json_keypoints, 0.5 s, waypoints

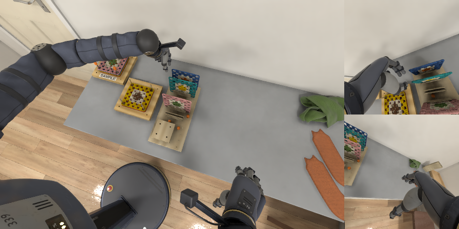R 432 -264 307, 0 0 -100, 100 0 0, 96, tips 15 -12 123, 21 106 124, 4 106 125, -13 107 122, -28 104 102. L 670 201 216, -6 -18 -98, -79 -59 16, 22, tips 15 -28 124, 24 -65 125, 6 -66 125, -10 -40 66, -22 -39 59. Base. Camera 368 -139 794, 23 27 -93, 67 -74 -5
{"right": {"points": [432.3, -263.6, 427.2, 374.2, -263.6, 307.3, 490.2, -263.7, 307.2], "thumb": [15.0, -11.9, 123.1], "index": [21.1, 105.6, 124.2], "middle": [4.0, 106.2, 125.3], "ring": [-12.5, 106.7, 121.6], "little": [-28.2, 104.3, 102.2]}, "left": {"points": [677.2, 223.3, 333.6, 652.7, 188.8, 219.3, 686.4, 213.7, 212.4], "thumb": [14.8, -28.2, 123.8], "index": [23.8, -65.4, 125.1], "middle": [6.4, -65.9, 125.2], "ring": [-9.8, -39.9, 65.8], "little": [-21.5, -39.4, 59.1]}, "base": [0.0, 0.0, 0.000]}

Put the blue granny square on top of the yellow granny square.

{"right": {"points": [431.6, -263.5, 427.4, 373.6, -263.5, 307.4, 489.6, -263.5, 307.3]}, "left": {"points": [733.9, 142.2, 308.9, 714.5, 133.7, 188.9, 753.9, 150.6, 189.0], "thumb": [14.9, -28.0, 123.8], "index": [23.8, -65.9, 125.0], "middle": [6.6, -65.6, 124.8], "ring": [-9.8, -39.8, 65.8], "little": [-21.3, -39.4, 59.2]}}
